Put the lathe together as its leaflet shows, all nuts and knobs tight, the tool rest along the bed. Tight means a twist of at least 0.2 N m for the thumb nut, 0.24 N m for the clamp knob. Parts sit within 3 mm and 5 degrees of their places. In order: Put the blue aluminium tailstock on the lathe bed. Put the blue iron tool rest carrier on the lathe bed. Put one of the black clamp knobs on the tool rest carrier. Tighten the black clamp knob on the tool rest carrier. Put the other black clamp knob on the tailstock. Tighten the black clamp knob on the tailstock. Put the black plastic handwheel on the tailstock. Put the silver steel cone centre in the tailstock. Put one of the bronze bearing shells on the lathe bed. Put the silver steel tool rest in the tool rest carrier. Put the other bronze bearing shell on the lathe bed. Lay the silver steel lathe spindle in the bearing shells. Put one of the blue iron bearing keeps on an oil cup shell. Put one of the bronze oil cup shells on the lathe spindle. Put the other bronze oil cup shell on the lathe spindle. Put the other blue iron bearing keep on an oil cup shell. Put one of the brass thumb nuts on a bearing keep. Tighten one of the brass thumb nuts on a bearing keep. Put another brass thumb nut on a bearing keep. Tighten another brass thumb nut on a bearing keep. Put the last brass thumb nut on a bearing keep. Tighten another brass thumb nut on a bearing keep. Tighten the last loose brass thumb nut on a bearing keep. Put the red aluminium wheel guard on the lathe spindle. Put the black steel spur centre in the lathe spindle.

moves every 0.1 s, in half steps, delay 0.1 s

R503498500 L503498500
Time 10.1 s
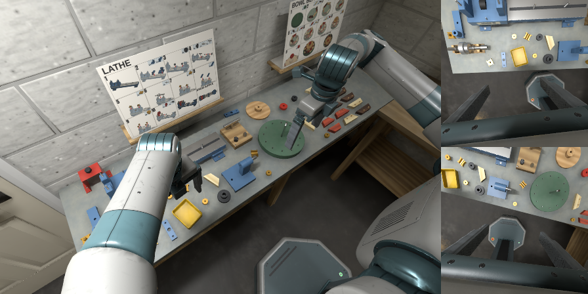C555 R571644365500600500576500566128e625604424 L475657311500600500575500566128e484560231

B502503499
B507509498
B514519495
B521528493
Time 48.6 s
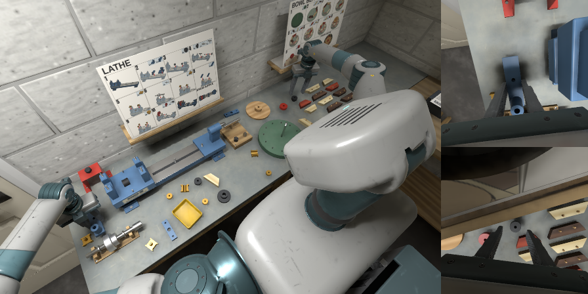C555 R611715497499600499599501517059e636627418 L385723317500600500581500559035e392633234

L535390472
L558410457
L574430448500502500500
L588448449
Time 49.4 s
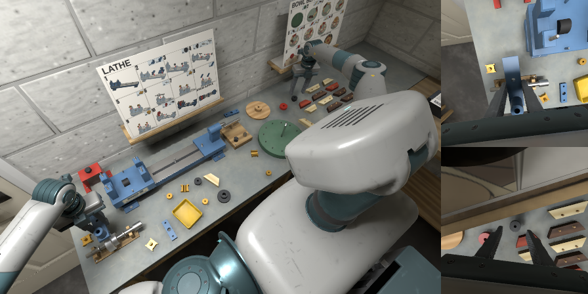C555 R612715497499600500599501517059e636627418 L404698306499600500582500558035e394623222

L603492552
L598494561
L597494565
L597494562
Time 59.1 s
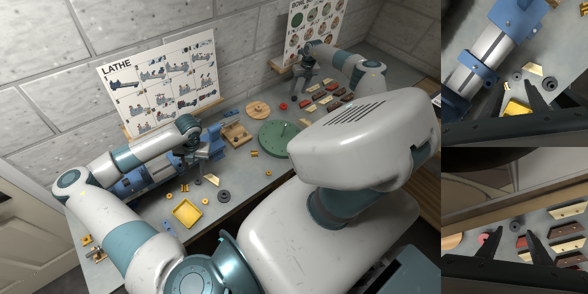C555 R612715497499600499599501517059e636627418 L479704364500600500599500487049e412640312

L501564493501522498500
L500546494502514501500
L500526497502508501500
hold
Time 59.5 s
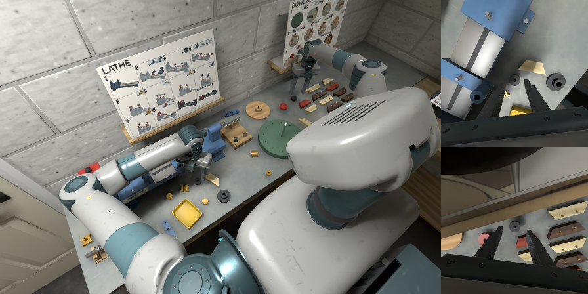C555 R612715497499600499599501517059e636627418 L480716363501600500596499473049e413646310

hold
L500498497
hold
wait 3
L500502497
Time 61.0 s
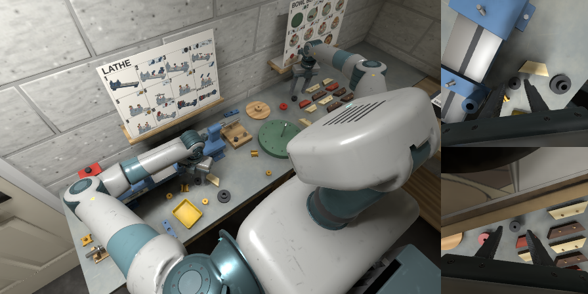C555 R612715497499600499599501517059e636627418 L481722363500600500596500471047e414649310

L500514497
L501514498
L501514498500502500503
L500514497
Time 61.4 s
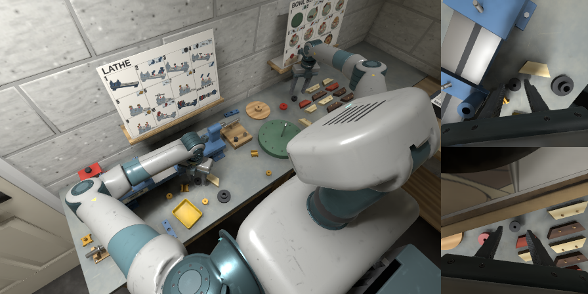C555 R612715497499600499599501517059e636627418 L481724363500600500596500471047e415651310

L500512497500500500495
L498510496
L500506497
hold
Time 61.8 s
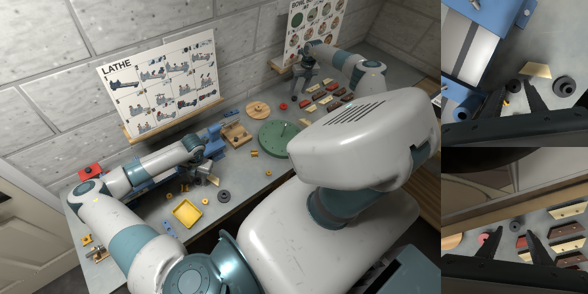C555 R612715497499600499599501517059e636627418 L481726363500600500596500471046e415652309

hold
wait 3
L500498497500500500460
L500498497500500500460
L500498497500500500462
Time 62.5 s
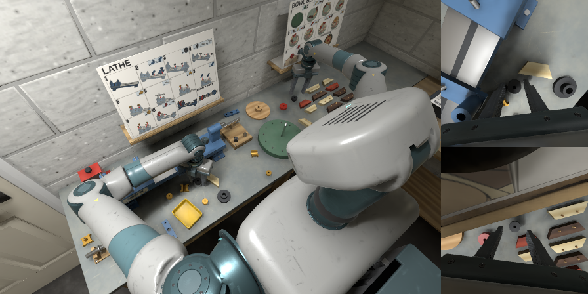C555 R612715497499600499599501517059e636627418 L481727363500600500596500471037e415652309

hold
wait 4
L500482497500498500500
L500462497501496498500e493478508
L498432499501492498500
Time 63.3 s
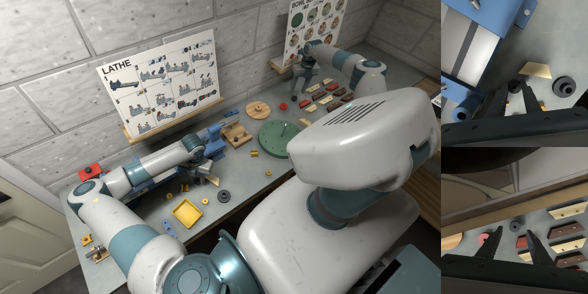C555 R612715497499600499599501517059e636627418 L481726363500600500596500471032e415652309

L497412497500488500500
L494396498500486500500
L491394498500484500500
L483408504500478500500
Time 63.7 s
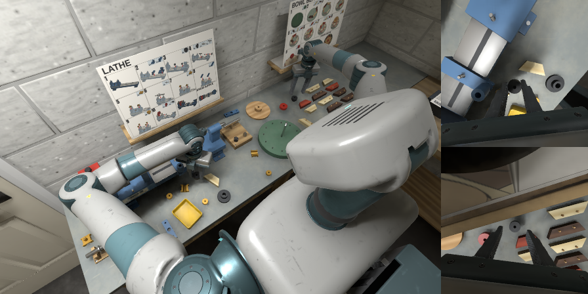C555 R612715497499600499599501517059e636627418 L480712363500600500597500478032e413645311

L477428512498472499500
L472450518498464499500
L469464521500458500500
L465474523500456500500
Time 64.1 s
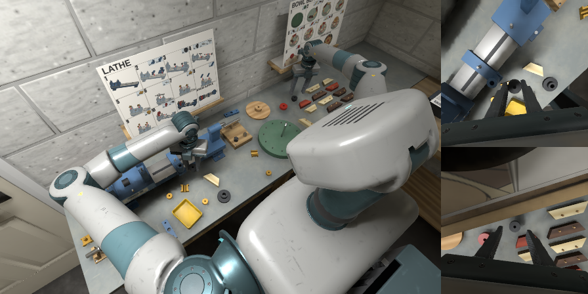C555 R612715497499600499599501517059e636627418 L477700366501600500600499494032e411638311

L462478523500454500500
L461480524500456500500
L459482523500454500500e494486498
L458484524502456501500
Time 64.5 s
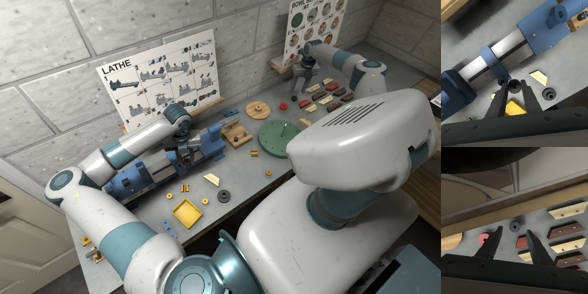C555 R612715497499600499599501517059e636627418 L471697370501600500598499520032e410637310

L455488528502454501500
L446498538502454501500
L437508546500456500500
L439526543500466500500
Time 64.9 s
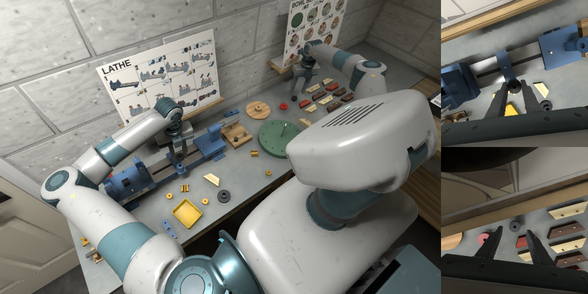C555 R612715497499600499599501517059e636627417 L463695376500600500590500545032e409635310

L453542531502476501500
L473546516502486501500
L488538505
L496522502
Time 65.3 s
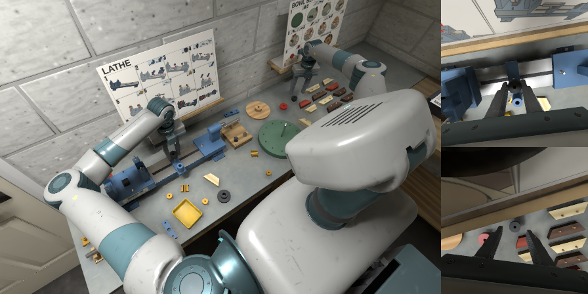C555 R612715497499600499599501517059e636627417 L455702381500600500582500557032e409638309

hold
L500502497
hold
hold
L500498497
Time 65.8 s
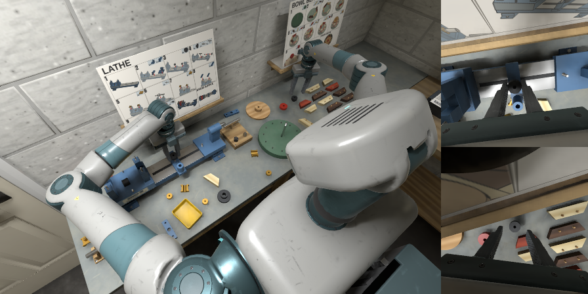C555 R612715497499600499599501517059e636627417 L455704381500600500582500557032e410639309

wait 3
L501500498
hold
L501502498
L500502497
L500504497
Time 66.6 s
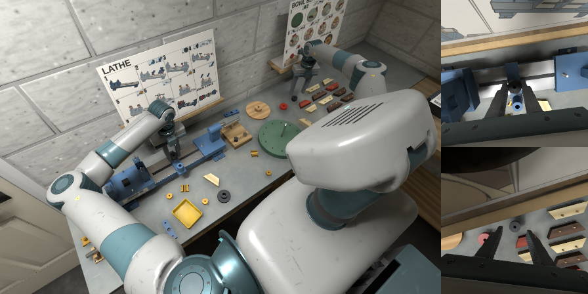C555 R612715497499600499599501517059e636627417 L455704381500600500582500557032e410640309

hold
L498504499
hold
L500502497
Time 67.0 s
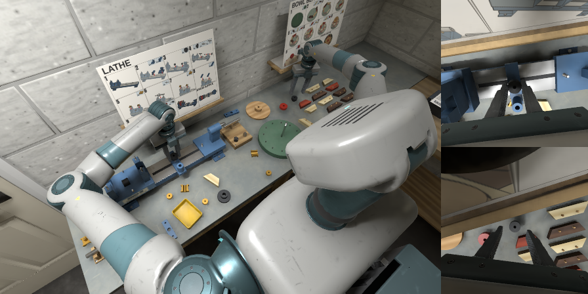C555 R612715497499600499599501517059e636627417 L455705382500600500582500557032e410640309

hold
L500500497
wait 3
L500500497
L500502497
L500504497500498500500
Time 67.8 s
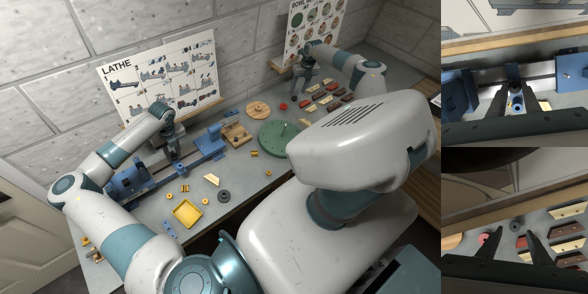C555 R612715497499600499599501517059e636627417 L455706382500600500582500557032e410640309

L498504496
L498504496
L498504496
L500504497
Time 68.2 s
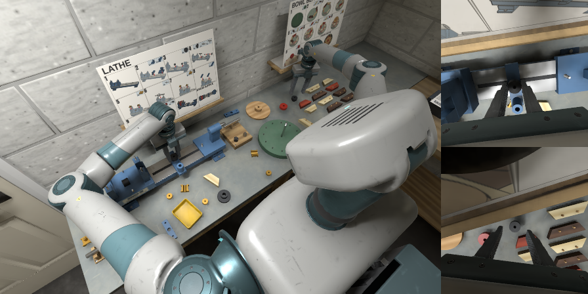C555 R612715497499600499599501517059e636627417 L455707381500600500582500558032e410641309

L500504497
L500506497
L500508497
L500498497
hold
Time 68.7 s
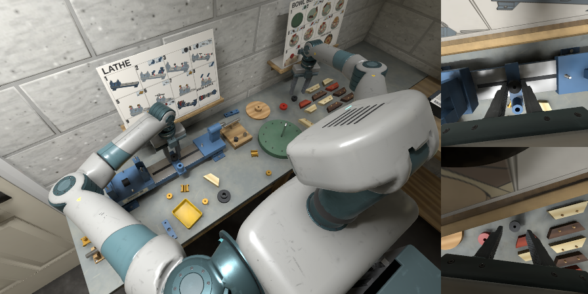C555 R612715497499600500599501517059e636627418 L455707381500600500582500558032e410641309

hold
hold
hold
hold
L498498496500500500505
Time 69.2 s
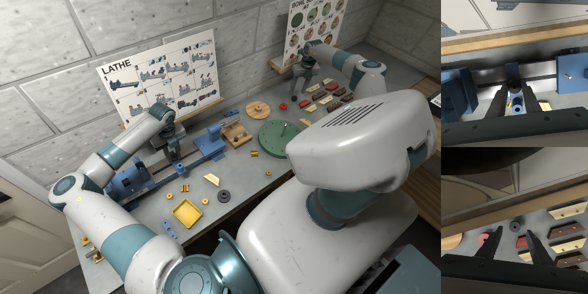C555 R612715497499600499599501517059e636627417 L455707381500600500582500558032e410641309

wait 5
L500498497
hold
hold
hold
hold
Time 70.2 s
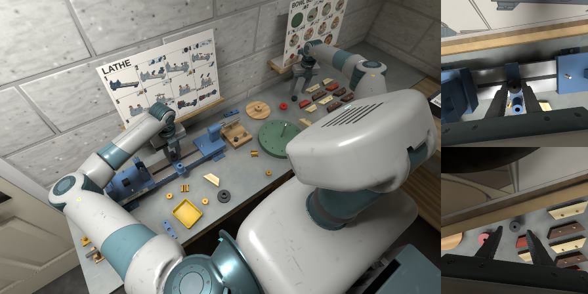C555 R612715497499600499599501517059e636627417 L455707381500600500582500558032e410641309

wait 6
L500498497500506500500
L500498497500518500500
L500498497500530500500
L500498497500536500500
L500498497500540500500
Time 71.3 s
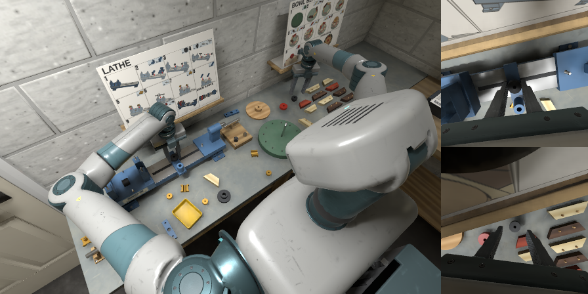C555 R612715497499600499599501517059e636627417 L455707381500600500587500549032e410641309

L500498497500540500500
L500498497500540500500
L500498497500540500500
L500498497500540500500
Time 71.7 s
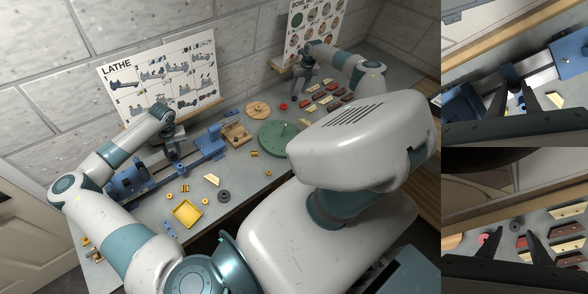C555 R612715497499600499599501517059e636627417 L455707381500600500596500528032e410640309

L498498496500540500500
L498498496500540500500
L498498496500540500500
L498498496500542500500
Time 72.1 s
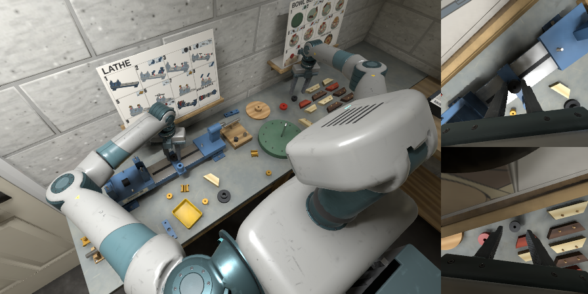C555 R612715497499600499599501517059e636627417 L455707381500600500600500505032e410639309

L500498497500542500500
L500498497500542500500
L500498497500540500500
L500498497500540500500
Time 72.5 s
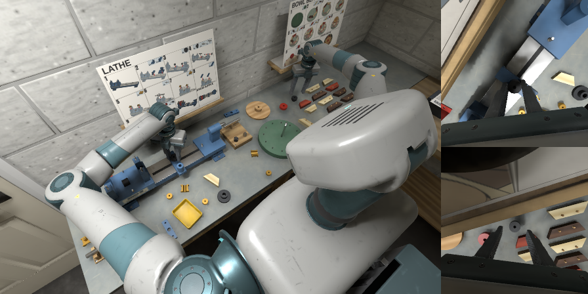C555 R612715497499600499599501517059e636627417 L455707381500600500598500481032e410638309

L498498496500540500500
L498498496500536500500
hold
hold
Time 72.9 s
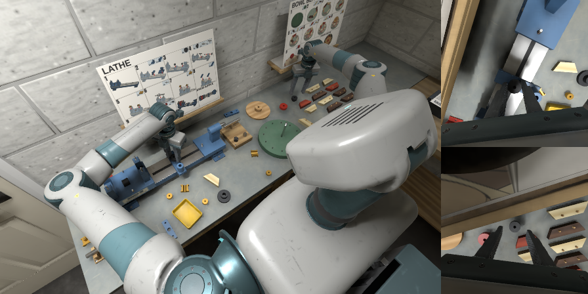C555 R612715497499600499599501517059e636627417 L456707381500600500592500461032e409637309

hold
hold
L498498496500502500500
L498498496500524500500
L498498496500552500500
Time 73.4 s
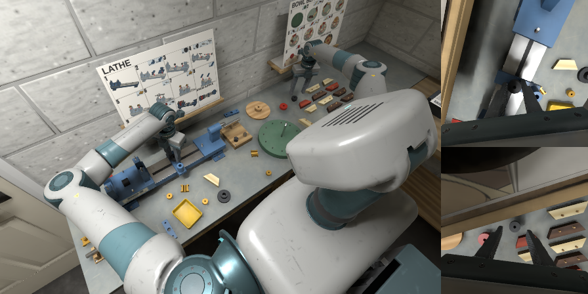C555 R612715497499600499599501517059e636627417 L456707381500600500591500458032e409637309

L498498496500576500500
L498498496500588500500
L498498496500592500500
L498498496500594500500
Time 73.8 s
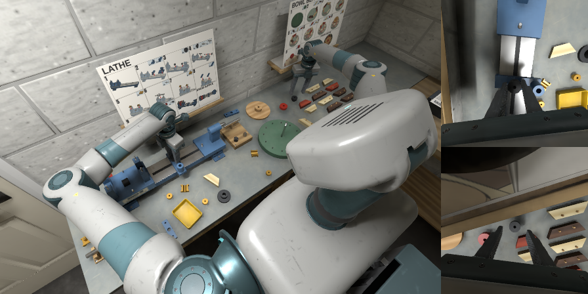C555 R612715497499600499599501517059e636627417 L456707381500600500571500429032e409636310

L498498496500594500500
L498498496500594500500
L498498496500594500500
L498498496500594500500
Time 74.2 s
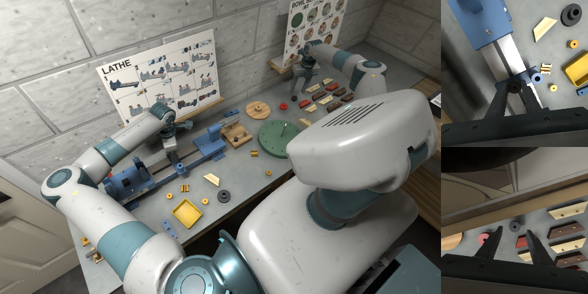C555 R612715497499600499599501517059e636627417 L456707381500600500525500403032e409634310

L498498496500594500500
L498498496500594500500
L498498496500592500500
L498498496500592500500
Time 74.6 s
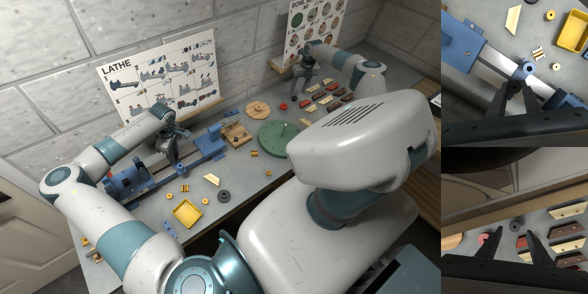C555 R612715497499600499599501517059e636627417 L456707381500600500472500404032e409633310

L498498496500594500500
L498498496500594500500
L498498496500594500500
L498498496500592500500
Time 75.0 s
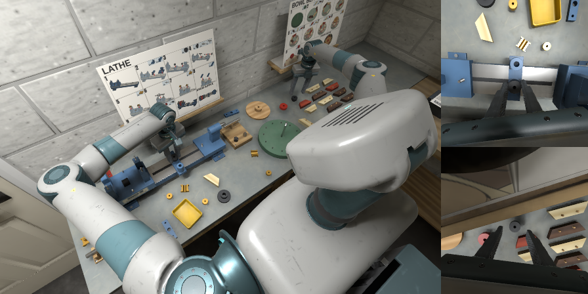C555 R612715497499600499599501517059e636627417 L456707381500600500427500431032e408631310

L498498496500592500500
L498498496500594500500
L498500496500592500500
L498500496500570500500
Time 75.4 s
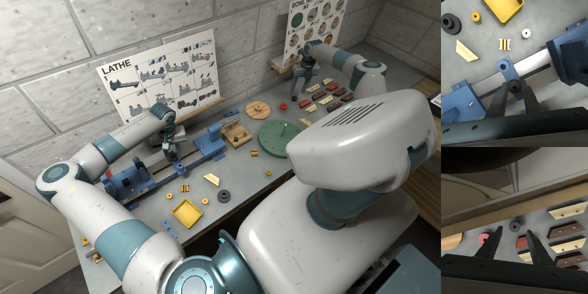C555 R612715497499600499599501517059e636627417 L455707381500600500403500478032e408630310

L498498496500540500500
hold
hold
hold
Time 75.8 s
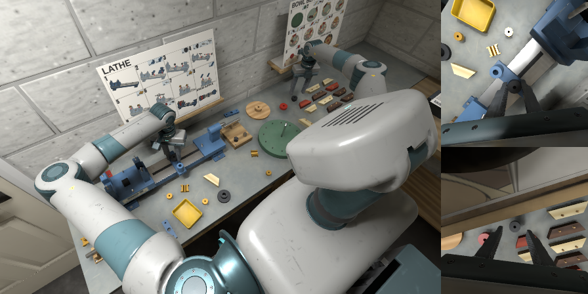C555 R612715497499600499599501517059e636627417 L455707381500600500400500508032e408629311

L500498497500500500518
hold
hold
hold
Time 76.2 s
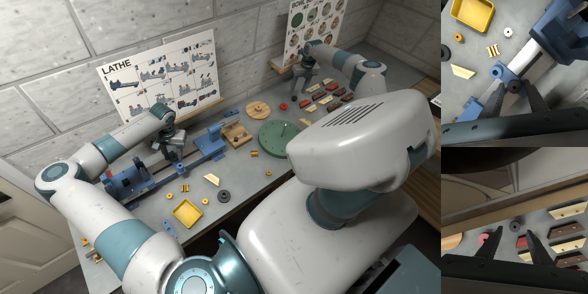C555 R612715497499600499599501517059e636627417 L455707381500600500400500509050e408629310

hold
hold
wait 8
L500498497500490500500
L500498497500466500500
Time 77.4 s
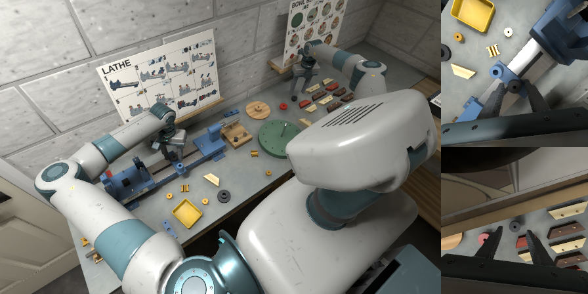C555 R612715497499600499599501517059e636627417 L455707381500600500400500508050e408629311

L500498497500442500500
L500498497500426500500
L500498497500420500500
L500500497500420500500
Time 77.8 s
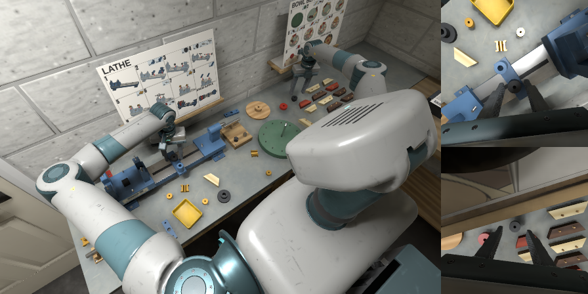C555 R612715497499600499599501517059e636627417 L455707381500600500403500477050e408630311

L500500497500420500500
L500498497502420501500
L500498497502418501500
L500498497500418500500
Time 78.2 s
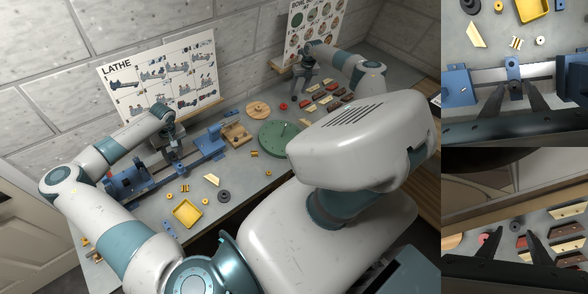C555 R612715497499600499599501517059e636627417 L455707381500600500423500436050e409632310

L498498496500418500500
L500498497500420500500
L500498497500420500500
L500498497500420500500
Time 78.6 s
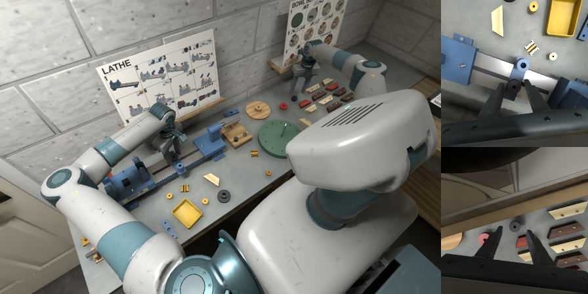C555 R612715497499600499599501517059e636627417 L455707381500600500460500408050e409635310

L500498497500418500500
L500500497500418500500
L500500497500418500500
L498498499500420500500
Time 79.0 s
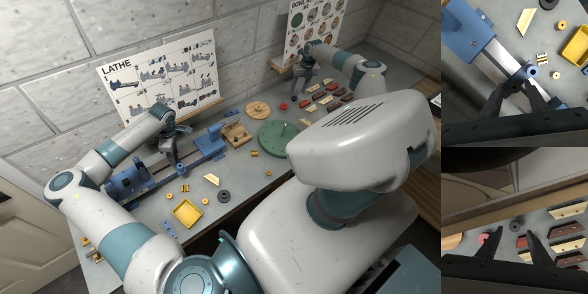C555 R612715497499600499599501517059e636627417 L455707381500600499506499400050e409637309

L500498497500420500500
L500498497500420500500
L501498498500418500500
L500498497500418500500
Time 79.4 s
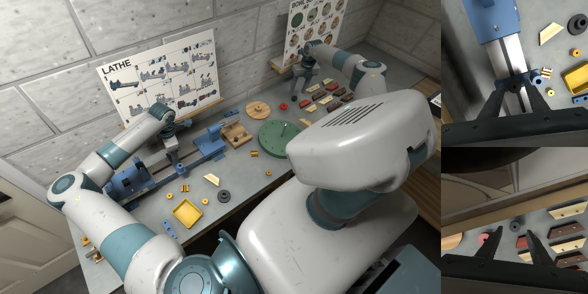C555 R612715497499600499599501517059e636627417 L455707381500600500549499413050e410640309

L500498497500418500500
L500500497500420500500
L501500496500420500500
L500498497500420500500
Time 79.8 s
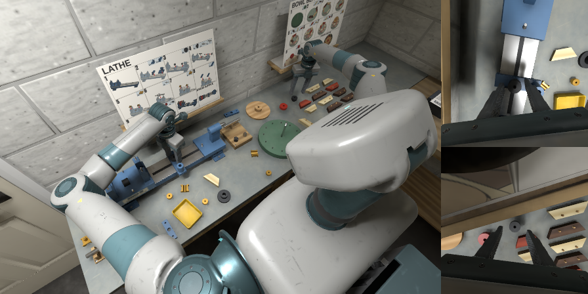C555 R612715497499600499599501517059e636627417 L455707381501600500583499445050e411643308

L500498497500418500500
L500498497500428500500
L500498497500452500500
hold
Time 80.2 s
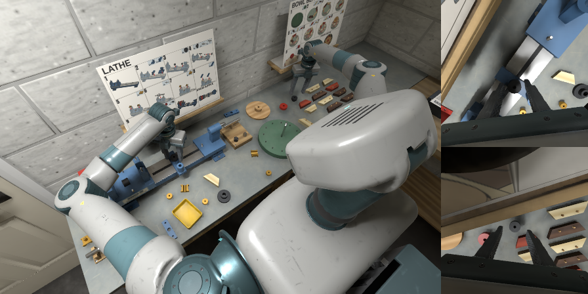C555 R612715497499600499599501517059e636627417 L456707381501600500599499486050e411646308

L500498494
hold
hold
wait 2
L500498497500500500495
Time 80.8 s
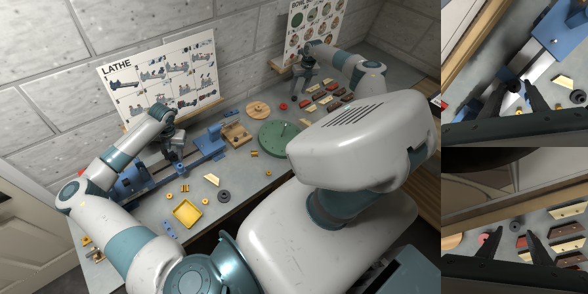C555 R612715497499600499599501517059e636627417 L456707381501600500600499491050e412647308

hold
L500498497500500500495
hold
L500498497500500500495
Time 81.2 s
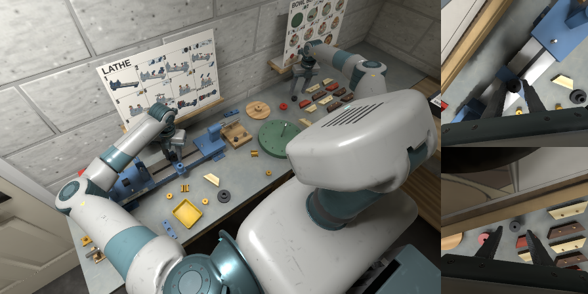C555 R612715497499600499599501517059e636627417 L456707381501600500600499491040e412647308

hold
L500498497500500500495
hold
L500500497500500500495
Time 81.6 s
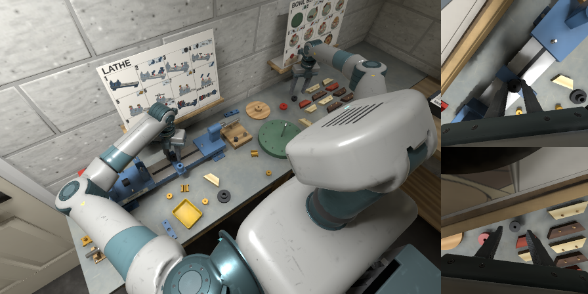C555 R612715497499600499599501517059e636627417 L455707381501600499600499491032e412647308

hold
hold
hold
hold
L500498497
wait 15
L500498497502510501500
L500498497502538501500
L500498497500568500500
L500498497500586500500
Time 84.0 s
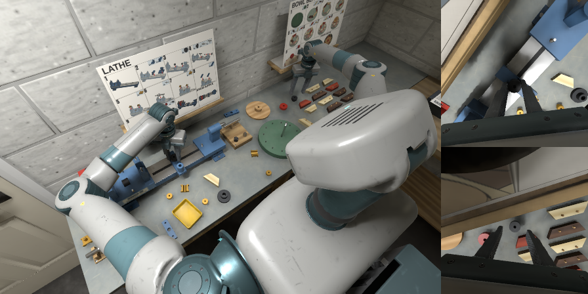C555 R612715497499600499599501517059e636627417 L455707381500600500599500486032e412646308

L500498497500594500500
L500498497500594500500
L500498497500594500500
L500498497500594500500
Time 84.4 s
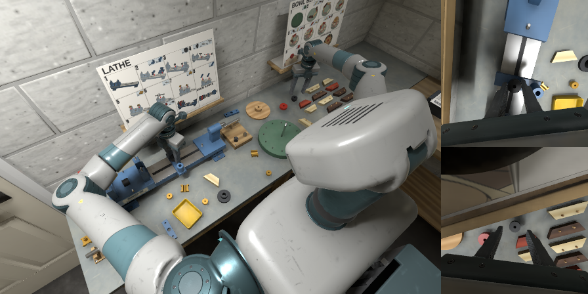C555 R612715497499600499599501517059e636627417 L455707381500600499579500439032e411644309

L500498497500596500500
L500498497501596498500
L500498497501596498500
L500498497500594500500
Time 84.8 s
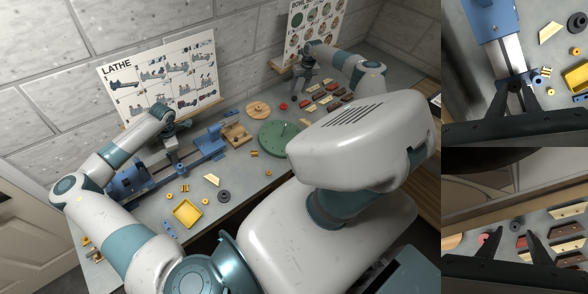C555 R612715497499600499599501517059e636627417 L455707381500600499537500407032e410641309

L500498497500594500500
L500498497500594500500
L500498497500594500500
L500498497500596500500
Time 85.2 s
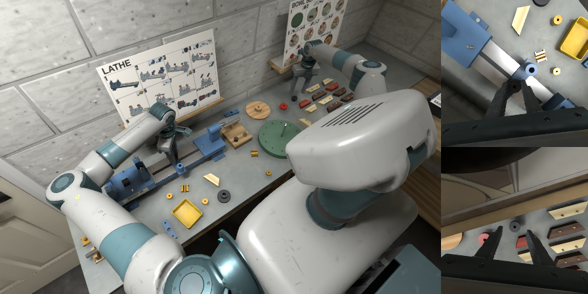C555 R612715497499600499599501517059e636627417 L455707381500600500484500401032e410639309

L500498497500596500500
L500498497500596500500
L500498497500584500500
L500498497500556500500
